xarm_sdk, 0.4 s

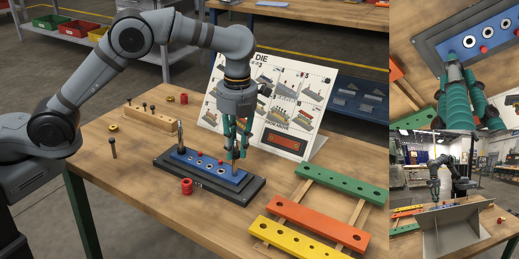R 393 -483 122, 0 -1 -100, -25 97 -1, 27. Base. Camera -305 -853 686, 69 50 -53, 57 -82 -3
arm.set_servo_cartesian([392.7, -482.5, 121.7, -179.6, -0.1, -165.7])
arm.set_gripper_position(176)
base.move(0.0, 0.0, 0.0)

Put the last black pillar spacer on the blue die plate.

arm.set_servo_cartesian([393.7, -483.4, 69.4, -179.3, 0.2, -165.7])
arm.set_gripper_position(125)
